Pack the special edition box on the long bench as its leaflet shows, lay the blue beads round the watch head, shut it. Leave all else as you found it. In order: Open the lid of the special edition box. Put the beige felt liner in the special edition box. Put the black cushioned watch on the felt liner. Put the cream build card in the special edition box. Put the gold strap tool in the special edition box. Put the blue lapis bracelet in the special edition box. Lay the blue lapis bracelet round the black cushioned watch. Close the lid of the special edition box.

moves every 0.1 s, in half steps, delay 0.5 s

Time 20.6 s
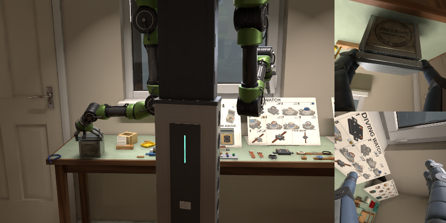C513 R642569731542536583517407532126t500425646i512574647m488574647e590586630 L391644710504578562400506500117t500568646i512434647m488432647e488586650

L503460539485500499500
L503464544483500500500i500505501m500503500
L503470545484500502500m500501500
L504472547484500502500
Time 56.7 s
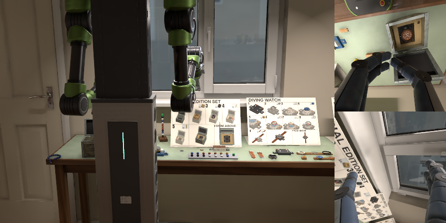C513 R548569767526536590510407535126t500425646i512574647m488574647e517586657 L407621722509599511405506531000t500508645i512494647m488493646e396581628

L503520497
hold
hold
hold
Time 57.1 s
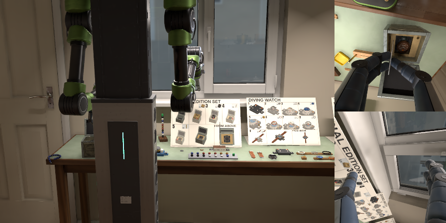C513 R548569767526536590510407535126t500425646i512574647m488574647e517586657 L403630718506599515400506500000t500508645i512494647m488493646e396580626

hold
L503500501500498500500
L505504502502494499500
L508506504501492497500
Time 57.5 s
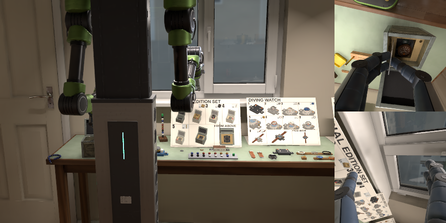C513 R548569767526536590510407535126t500425646i512574647m488574647e517586657 L404635718506599515400506499000t500508645i512494647m488493646e395580626

L508508504501492497500
L505508502
L503510501
L501510497500498500500
L501510496
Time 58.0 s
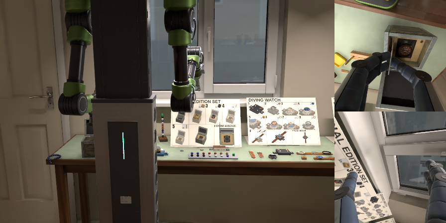C513 R548569767526536590510407535126t500425646i512574647m488574647e517586657 L404635718506599516400506497000t500508645i512494647m488493646e395581627

L499508492
L499504490
L499502492496500499500
L500502500489500500500
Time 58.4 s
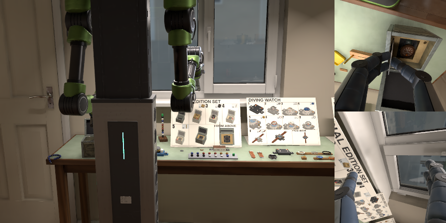C513 R548569767526536590510407535126t500425646i512574647m488574647e517586657 L405637719506598516400507494000t500508645i512494647m488493646e395581628

L500504506485500499500
L500504511480500498500
L500504513480500498500
L498504511483500500500
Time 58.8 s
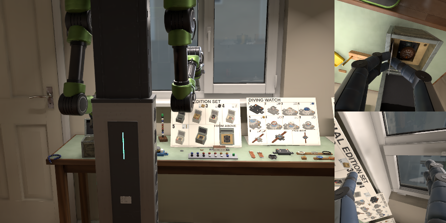C513 R548569767526536590510407535126t500425646i512574647m488574647e517586657 L405638718506599516400507494000t500508645i512494647m488493646e395581627

L498508507487500500500
L499510503
L500512500
L502514499
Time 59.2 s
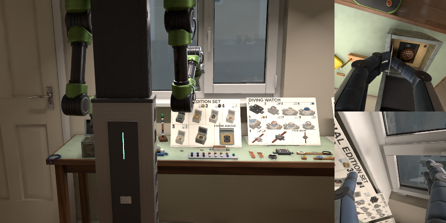C513 R548569767526536590510407535126t500425646i512574647m488574647e517586657 L405639719507600507401507493000t500508645i512494647m488493646e397582631

L502514499
L501514497
L499512498
L499510498
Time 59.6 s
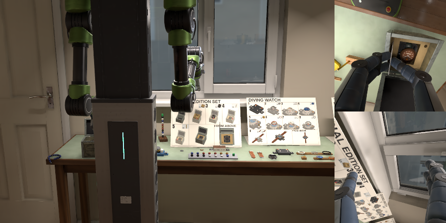C513 R548569767526536590510407535126t500425646i512574647m488574647e517586657 L405640720507600500401507493000t500508645i512494647m488493646e399584637

L499508498t500497499i500504499m500503499
Lt500499500i500501500m500501500
Lt500502500i500498500m500498500
Lt500503500i500497500m500497500
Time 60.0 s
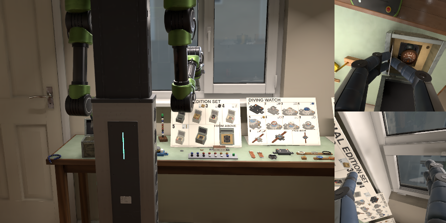C513 R548569767526536590510407535126t500425646i512574647m488574647e517586657 L405643720507600500401507493000t500508645i512494647m488493646e399584637

Lt500504500i500496500m500496500
Lt500505500i500493500m500495500
Lt500504500m500495500
Lt500503500
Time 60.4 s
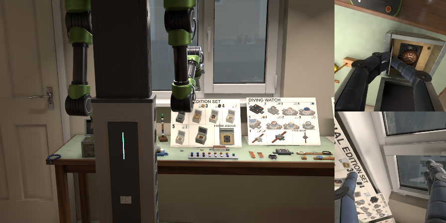C513 R548569767526536590510407535126t500425646i512574647m488574647e517586657 L405644720507600500401507493000t500509645i512493647m488492646e399584637

hold
hold
hold
hold
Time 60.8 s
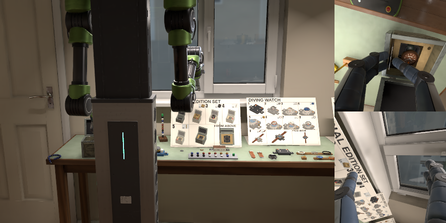C513 R548569767526536590510407535126t500425646i512574647m488574647e517586657 L405644720507600500401507493008t500514645i512488647m488488646e399584637

L500480500
L503464501499498498500t500505500i500496499m500495500
L517462505499488496500t500512500i500489499m500489500
L537474508499474492500i500489500
L560492508510458480500t500507500
L577504507520446466500
L578508504520436455500i500499500
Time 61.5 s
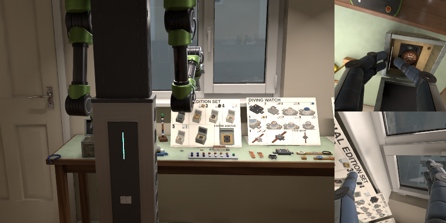C513 R548569767526536590510407535126t500425646i512574647m488574647e517586657 L405644720507600500401507493013t500516645i512485647m488485646e399584637

L571508503513430447500
L559506505503426444500
L551504505497424444500
L548502509489424445500
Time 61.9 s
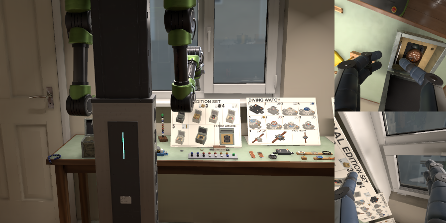C513 R548569766526536590510407535126t500425646i512574647m488574647e517586657 L409639721510600501402510484033t500526645i512476646m488476646e399585640

L545498507483426447500
L544496510477428447500
L544492510473428446500
L544490512466432446500
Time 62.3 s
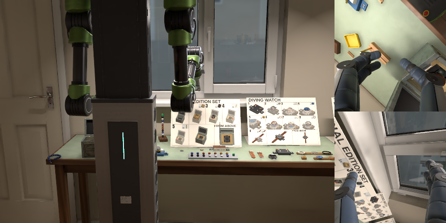C513 R548569766526536590510407535126t500425646i512574647m488574647e517586657 L423640723533592520423539449036t500527645i512474647m488474646e399584637

L545488514462434446500
L546484518457440443500
L550482523456444441500
L550480529459450438500
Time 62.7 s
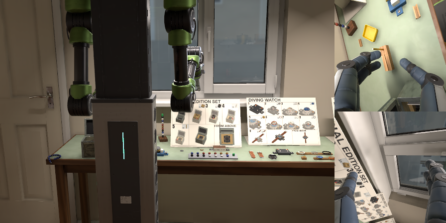C513 R548570767526536590510407535126t500425646i512574647m488574647e517586657 L431640725547583530460550423036t500527645i512474647m488474646e402584636

L547480538470450439500
L537484544489442445500
L524490551507430453500
L508494559520422461500
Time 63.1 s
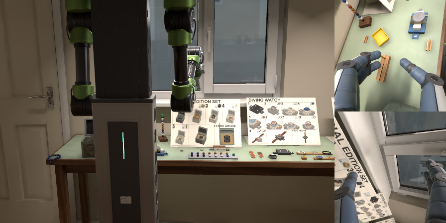C513 R548569767526536590510407535126t500425646i512574647m488574647e517586657 L440638727559572536514535407036t500527645i512474647m488474646e404584638

L494498568529418467500
L479504578535416473500
L468510583535418479500
L461512577533426484500
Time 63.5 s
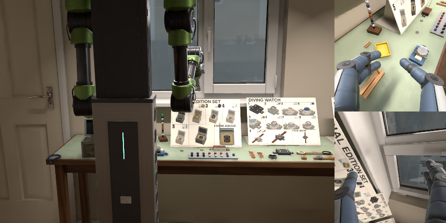C513 R548570767526536590510407535126t500425646i512574647m488574647e517586657 L448635734570557543549506413036t500527645i512474647m488474646e405585641

L464512566528436490500
L472508546521452495500
L481506530515466499500
L490502514509480501500
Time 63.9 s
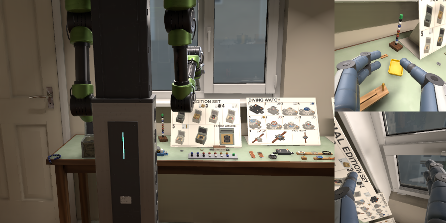C513 R548569766526536590510407535126t500425646i512574647m488574647e517586657 L449633746552535578583501444036t500527645i512474647m488474646e404583633

L496500506
hold
hold
hold
